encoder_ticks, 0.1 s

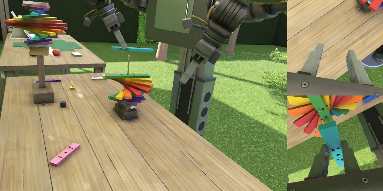R joints 106 11 -98 99 -63 39 42, 409 14 287, -42 28 -86, -55 -83 0, 23. L joints 112 73 -106 136 -64 7 -88, 404 323 244, 19 -37 -91, -89 -46 0, 42. Torso joints 775. Base. Camera 952 721 427, -64 -68 -36, -74 66 9
3250,2169,935,3178,1336,2492,2521,23,3321,2881,838,3590,1323,2131,1047,42,775,0,0,2048

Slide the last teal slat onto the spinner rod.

3309,2001,820,2963,1306,2648,2247,0,3321,2883,838,3591,1323,2132,1046,42,775,0,0,2048
